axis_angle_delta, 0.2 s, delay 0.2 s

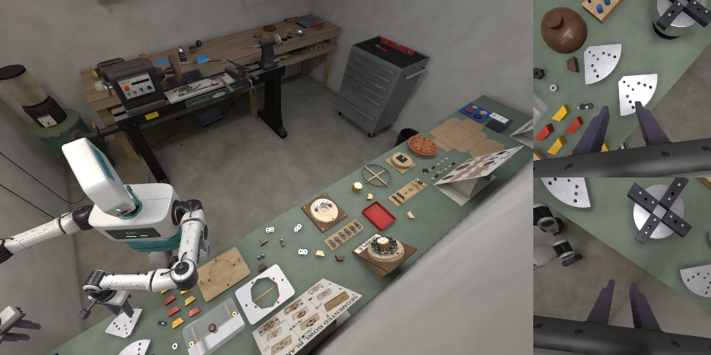R 468 -368 1029, 0 0 -100, 82 -57 0, 30. L 418 -39 1004, 24 -4 -97, -19 -98 0, 50. Base. Camera 590 561 2095, -61 3 -79, 6 100 -1

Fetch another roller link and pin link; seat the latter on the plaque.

right position: 0.0 0.0 0.0
left position: 0.0 0.0 0.0
base: 2.5 0.0 0.0
